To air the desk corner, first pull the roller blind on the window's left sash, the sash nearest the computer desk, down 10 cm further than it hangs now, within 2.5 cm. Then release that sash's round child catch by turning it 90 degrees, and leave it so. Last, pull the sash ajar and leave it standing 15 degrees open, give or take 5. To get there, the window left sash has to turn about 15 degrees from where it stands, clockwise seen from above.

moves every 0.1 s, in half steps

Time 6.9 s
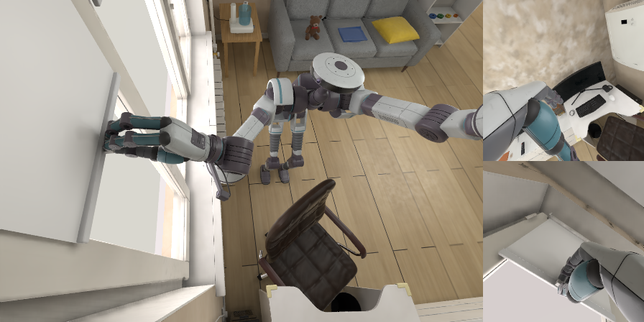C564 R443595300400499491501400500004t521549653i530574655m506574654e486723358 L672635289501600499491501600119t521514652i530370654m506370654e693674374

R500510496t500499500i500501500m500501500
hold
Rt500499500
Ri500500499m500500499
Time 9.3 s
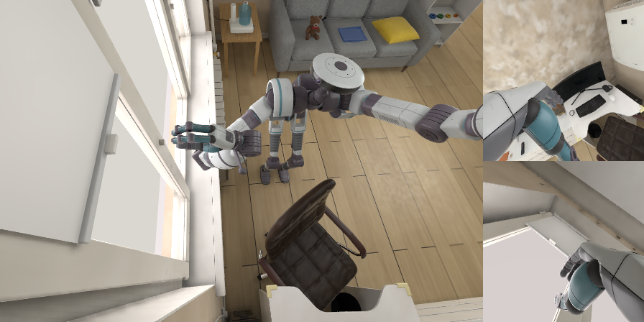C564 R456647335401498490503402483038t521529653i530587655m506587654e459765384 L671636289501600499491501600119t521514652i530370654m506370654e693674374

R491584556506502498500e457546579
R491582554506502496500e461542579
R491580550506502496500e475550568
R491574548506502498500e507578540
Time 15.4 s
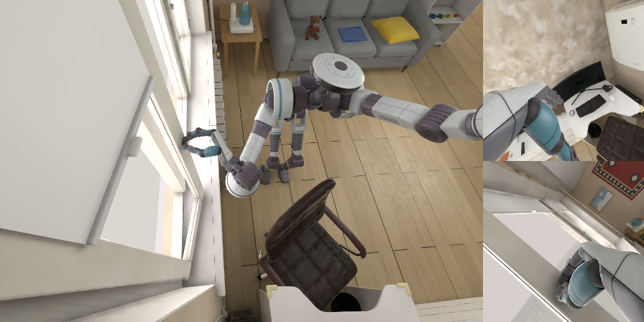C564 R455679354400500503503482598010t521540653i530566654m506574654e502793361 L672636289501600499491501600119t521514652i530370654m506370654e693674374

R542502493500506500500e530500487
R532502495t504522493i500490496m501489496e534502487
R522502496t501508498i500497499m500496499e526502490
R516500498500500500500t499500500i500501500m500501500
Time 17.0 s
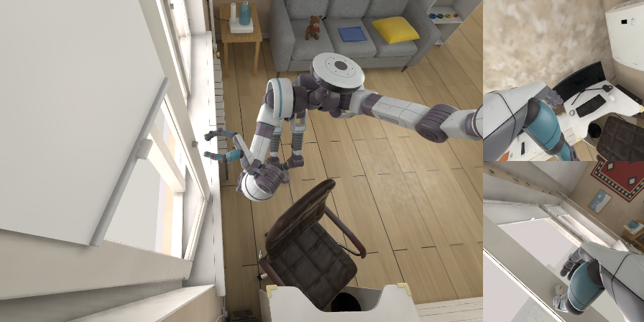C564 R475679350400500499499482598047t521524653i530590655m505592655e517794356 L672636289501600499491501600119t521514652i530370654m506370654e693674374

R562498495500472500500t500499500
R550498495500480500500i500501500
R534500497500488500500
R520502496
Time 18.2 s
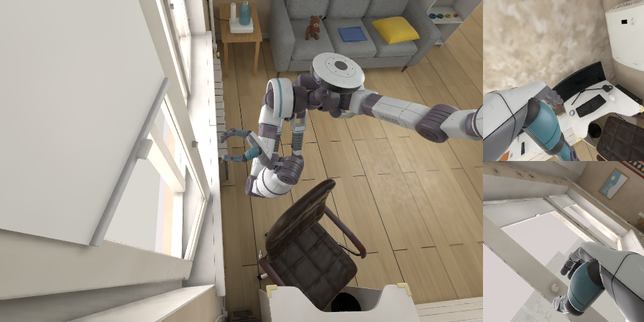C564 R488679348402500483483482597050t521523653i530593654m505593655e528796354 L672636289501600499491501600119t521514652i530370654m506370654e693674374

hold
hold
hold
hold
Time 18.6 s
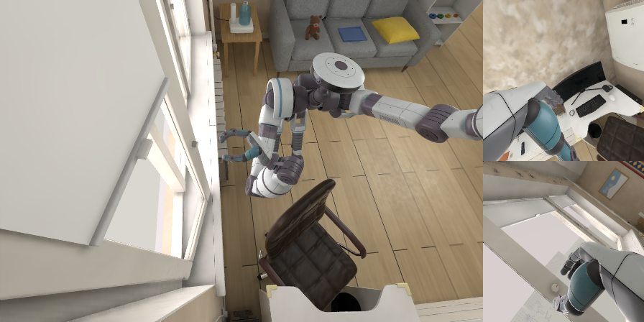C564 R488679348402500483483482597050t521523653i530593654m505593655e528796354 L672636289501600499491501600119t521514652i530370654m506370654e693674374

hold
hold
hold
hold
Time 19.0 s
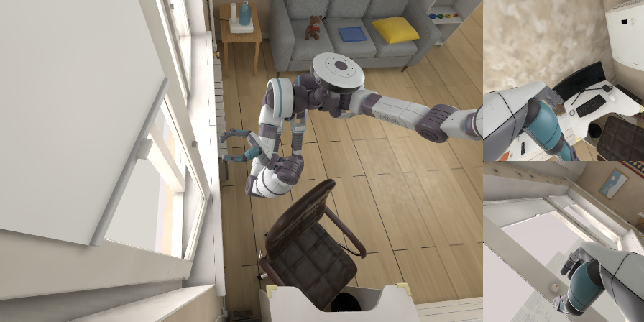C564 R488679348402500483483482597050t521523653i530593654m505593655e528796354 L672636289501600499491501600119t521514652i530370654m506370654e693674374

done
